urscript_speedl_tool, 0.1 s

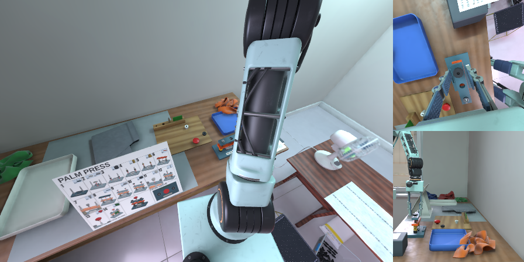R 251 588 467, 0 100 -2, 41 -2 -91, 44. Base. Camera 736, 0 78 63, 100 0 0

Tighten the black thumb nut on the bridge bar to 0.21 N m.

speedl(in_tool([0.000, 0.000, 0.000, -0.01, 0.02, -1.12]), a=5)
rq_move(173)
set_base([0.000, 0.000, 0.00])
